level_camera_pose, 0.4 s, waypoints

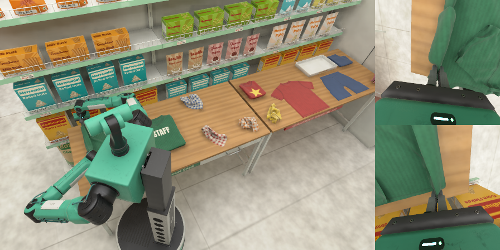R -756 1487 1192, -18 98 -2, -89 -17 -43, 4. L -534 1446 730, -16 98 -7, 89 18 42, 5. Base. Camera 2359, 3 77 63, 100 -4 0
R311872548482598498411483457004 L367861433484598493589518542005 B500500500

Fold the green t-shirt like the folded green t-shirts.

R316874551474596493414473457000 L378865438476596488587527541004
